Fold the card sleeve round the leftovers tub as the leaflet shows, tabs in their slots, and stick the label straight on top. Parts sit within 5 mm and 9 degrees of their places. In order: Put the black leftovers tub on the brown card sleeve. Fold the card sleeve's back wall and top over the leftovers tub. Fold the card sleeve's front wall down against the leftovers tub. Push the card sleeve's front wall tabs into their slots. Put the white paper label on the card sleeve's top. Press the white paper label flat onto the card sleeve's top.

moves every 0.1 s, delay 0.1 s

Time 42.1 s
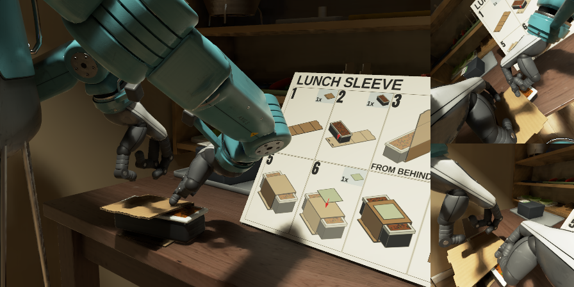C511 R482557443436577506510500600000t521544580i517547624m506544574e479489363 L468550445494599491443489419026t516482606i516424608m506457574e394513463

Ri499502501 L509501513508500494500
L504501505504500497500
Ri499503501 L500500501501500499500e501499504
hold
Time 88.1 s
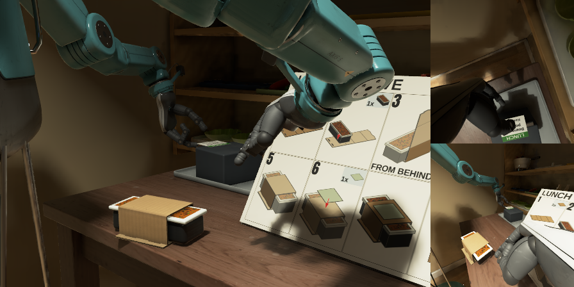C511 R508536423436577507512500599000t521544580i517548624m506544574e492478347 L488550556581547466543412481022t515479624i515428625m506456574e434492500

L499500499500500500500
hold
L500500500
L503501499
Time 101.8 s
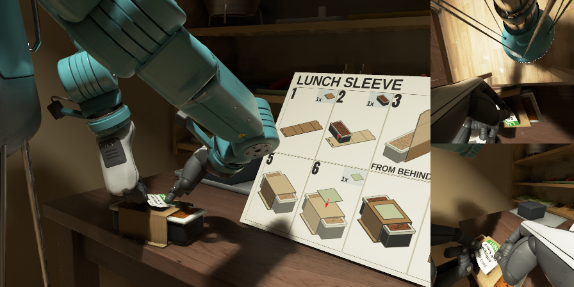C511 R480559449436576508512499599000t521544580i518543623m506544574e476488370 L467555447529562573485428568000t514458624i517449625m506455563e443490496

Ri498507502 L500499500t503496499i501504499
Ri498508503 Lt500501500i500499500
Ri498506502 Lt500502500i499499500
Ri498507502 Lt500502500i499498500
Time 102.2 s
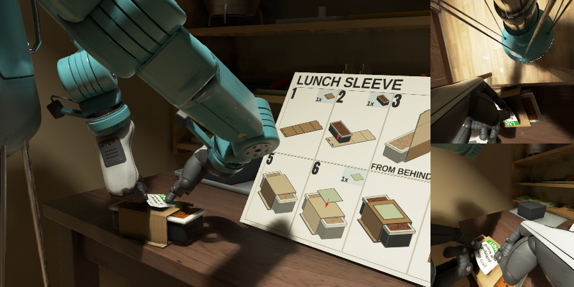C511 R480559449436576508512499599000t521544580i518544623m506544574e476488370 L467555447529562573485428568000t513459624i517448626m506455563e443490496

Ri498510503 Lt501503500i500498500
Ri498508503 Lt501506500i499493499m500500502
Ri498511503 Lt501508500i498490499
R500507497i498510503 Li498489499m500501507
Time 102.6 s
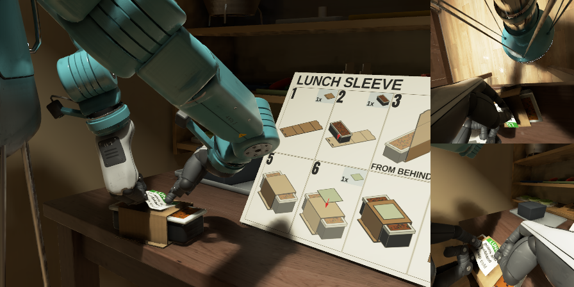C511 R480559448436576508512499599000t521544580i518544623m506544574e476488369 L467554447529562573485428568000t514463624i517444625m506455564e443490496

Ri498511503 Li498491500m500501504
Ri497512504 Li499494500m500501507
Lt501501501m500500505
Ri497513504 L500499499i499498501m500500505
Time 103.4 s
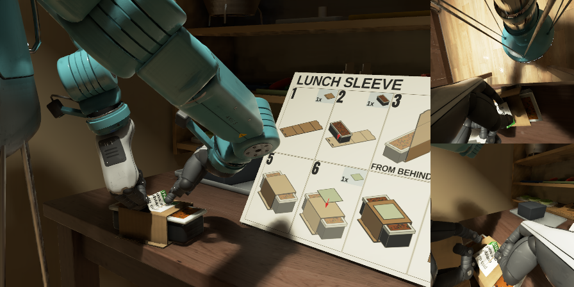C511 R480559448436576508512500599000t521544580i518545623m506544574e476488369 L467554447529562573485428568009t515469625i515434626m506457574e443490496

Li500503500
Li500503500
Ri497513503 Li500503500
R500508498 L499500500
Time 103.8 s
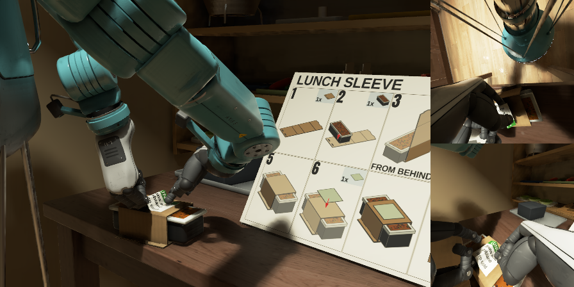C511 R480559448436576508512499599000t521544580i518545624m506544574e476488369 L467554447529562573485428568007t515469625i515437626m506456574e443490496

R500509498 L496500499
L494501498i500501499
L493501497
L492501496
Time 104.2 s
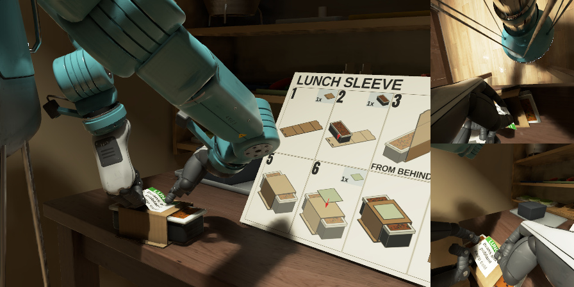C511 R480559449436576508512499599000t521543580i518544623m506544574e476488370 L465554446529562573485428568006t515469625i515439625m506456574e442490496

Ri497515504 L493501498i500499500
Ri497515504 L492500499
Ri497516504 L492500498
Ri497517504 L492500497
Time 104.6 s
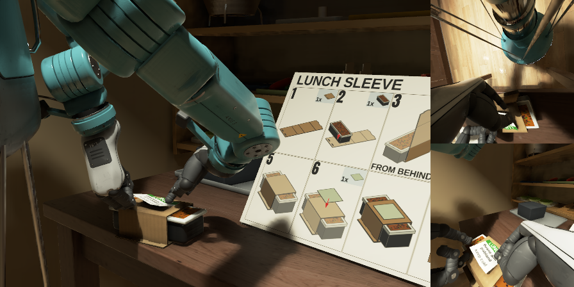C511 R480559448436576508512499599000t521543580i518544623m506544574e476488370 L462554445529562573485428568006t515469625i516439625m506456574e441492495

L492499497
Ri496517504 L494499499
Ri496518504
hold
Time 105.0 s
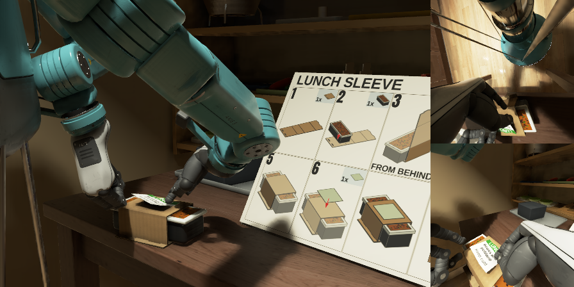C511 R480559448436576508512499599000t521543580i518545623m506544574e476488370 L459554444529562573485428568006t515469625i516439625m506456574e440493495

hold
Ri496519504
hold
Ri496520505 L501501501
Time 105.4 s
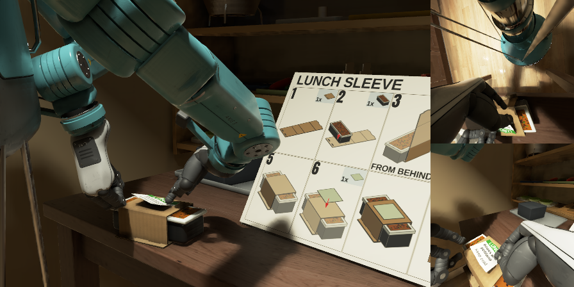C511 R480559448436576508512499599000t521543580i518545623m506544574e476488370 L459554444529562573485428568006t515469625i516439625m506456574e440493495

hold
Ri496521505
Ri496521505
Ri496522505
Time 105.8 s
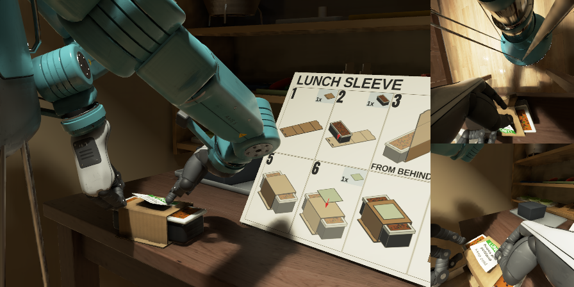C511 R480559448436576508512499599000t521544580i518546624m506544574e476488370 L459554444529562573485428568006t515469625i516439625m506456574e440493495

hold
hold
hold
Ri496522504
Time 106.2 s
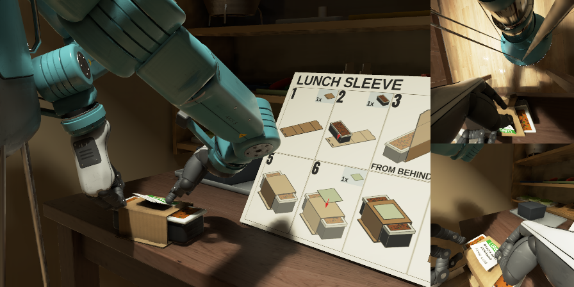C511 R480559448436576508512499599000t521544580i518547624m506544574e476488370 L459554444529562573485428568006t515469625i516439625m506456574e440493495

hold
hold
R499503499i496521504 L495492508494500504500
R499497499 L490484516487500508500
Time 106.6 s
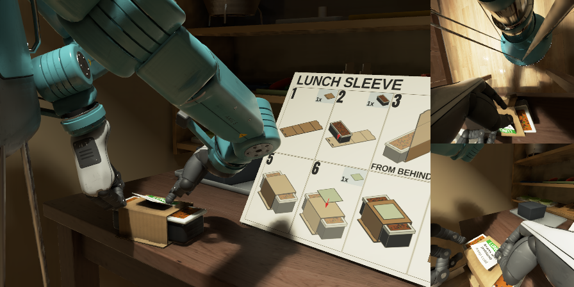C511 R480558448436576508512499599000t521544580i517548625m506544574e476488370 L458554444529563572486429569006t515469625i516439625m506456574e440493495

R497492499i496518503 L488478525484499509500
R494489498i497514501 L487475530484500509500
R490491497i500497499e509499483 L486474531484500510500
R487497496i502490498 L486475532484500510500
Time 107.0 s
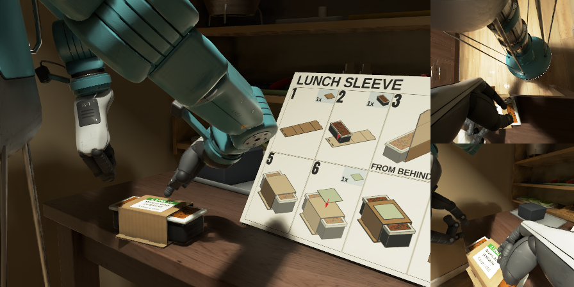C511 R478555447437577508512500599000t521544580i515565628m506544574e479489363 L453545455518582555495445583006t515469625i516439625m506456574e431481514

R488503496i502489498 L488477530486500509500
R491507498i501491498 L490480525488500507500
R495509499 L495489515493499504500
R499509499 L499497505
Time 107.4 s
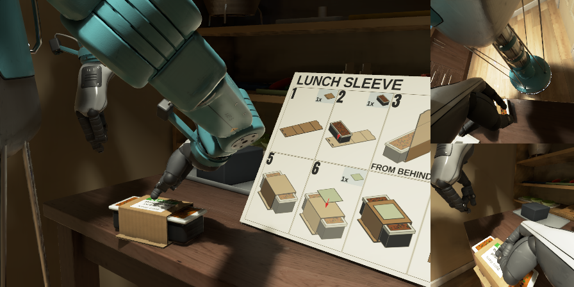C511 R473556446437577508512500599000t521544580i517550625m506544574e480490359 L447536466508592538500462593006t515469625i516439625m506456574e415461529

R500510499 L500500501500500501500
R500509500i500499500
L500501500
R499507498
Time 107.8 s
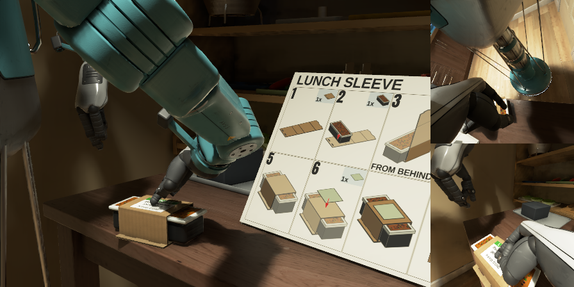C511 R473559447436576509512499599000t521544580i518545624m506544574e478491361 L447535466507593537500463593006t515469625i516439625m506456574e413459529

hold
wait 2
Ri499504501
R499503497
R499497497
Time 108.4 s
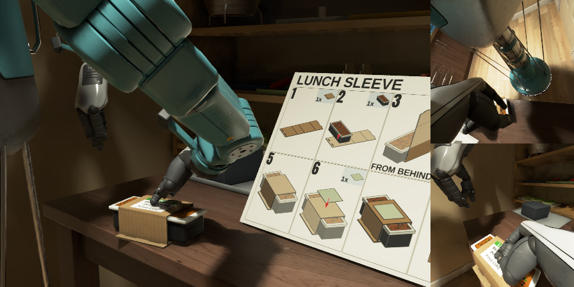C511 R473559447436576509512499599000t521544580i518544623m506544574e478491361 L447535466507593537500463593006t515469625i516439625m506456574e413459529

R496493501i499505502
R491492508i499504501
R488497509i500502501
R490504508
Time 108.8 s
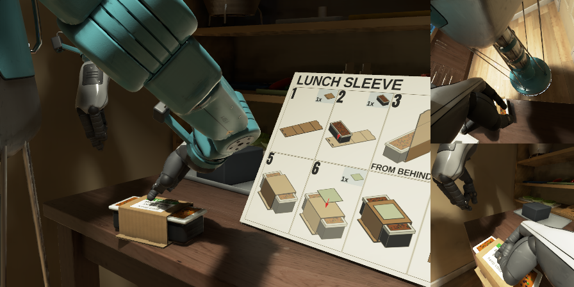C511 R472557448436577508512500599000t521544580i517547624m506544574e479491360 L447535466507593537500463593006t515469625i516439625m506456574e413459529

R494508505
R498510502
R500508501
hold
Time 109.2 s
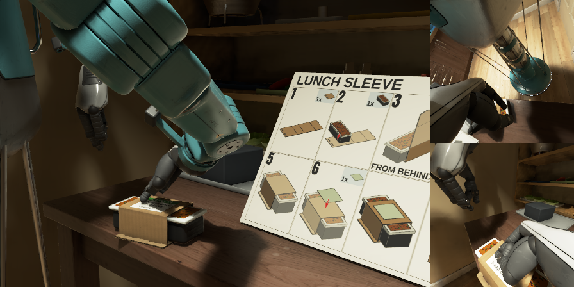C511 R469559450436577508512500599000t521544580i518546624m506544574e476492363 L447535466507593537500463593006t515469625i516439625m506456574e413459529

Ri499504501
Ri498505502
R500503497
R500497496i499504502
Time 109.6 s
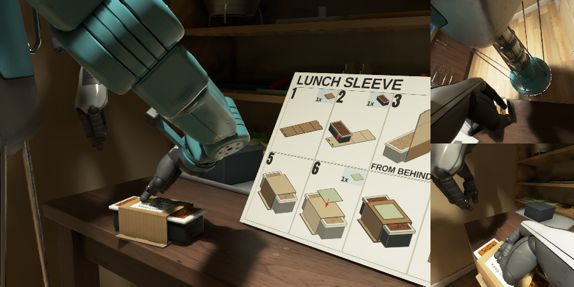C511 R469559451436576508512499599000t521544580i518544623m506544574e476492364 L447536466507593537500463593006t515469625i516439625m506456574e413459529

R504494494
R510493493i499503501
R515495490i500501500
R516498489i500501500
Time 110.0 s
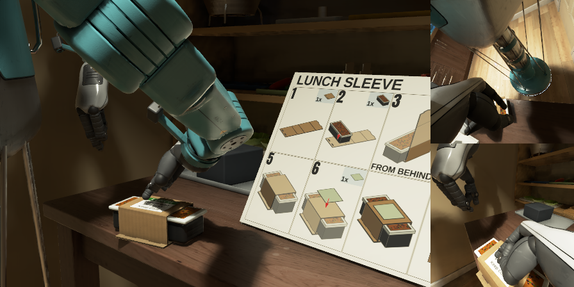C511 R471557449436577508512500599000t521544580i517548624m506544574e478491361 L447535466507593537500463593006t515469625i516439625m506456574e413459529

R514501491i500499500
R511506493i500499500
R507509496i500498500
R503510498i500499500
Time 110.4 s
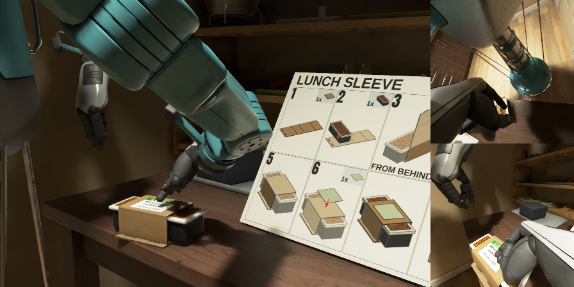C511 R477557445436577508512500599000t521544580i517548625m506544574e479491359 L447535466507593537500463593006t515469625i516439625m506456574e413459529

R500507500
hold
Ri499503501
R500506497
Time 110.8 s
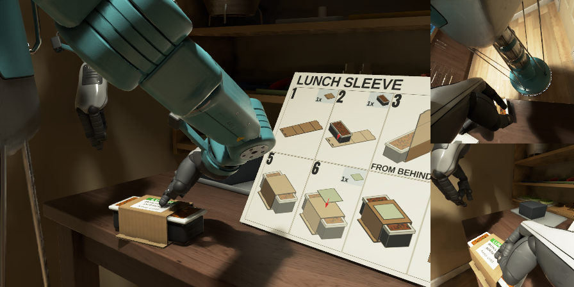C511 R477559445436576508512499599000t521544580i518545624m506544574e478491362 L447535466507593537500463593006t515469625i516439625m506456574e413459529

Ri499504501
Ri499505502
hold
Ri499505502
hold
R500499497i499506502e505497495
R500487497i499507502e512494486
R506474493e517490479
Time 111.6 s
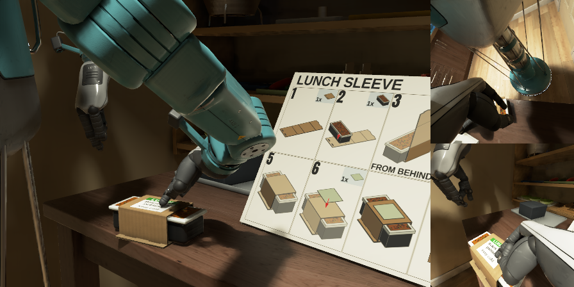C511 R478558444436577508512500599000t521544580i517549625m506544574e479490361 L447536466507593537500463593006t515469625i516439625m506456574e413459529

R518466485i500499500e521485474
R528466478i500499500
R533470474i500499500
R532475474
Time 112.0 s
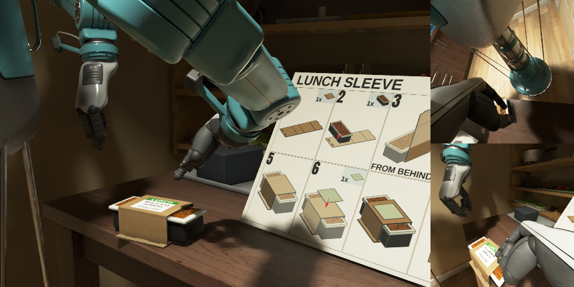C511 R486544437437577508513500599000t521544580i517549625m506544574e487485350 L447536466507593537500463593006t515469625i516439625m506456574e413459529

R527480478
R518487486
R508495494
hold
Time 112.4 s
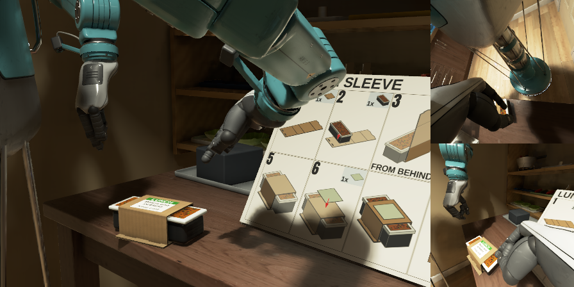C511 R496536429437577508512500599000t521544580i517548625m506544574e491480343 L447535466507593537500463593006t515469625i516439625m506456574e413459529

hold
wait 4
R499500500
hold
hold
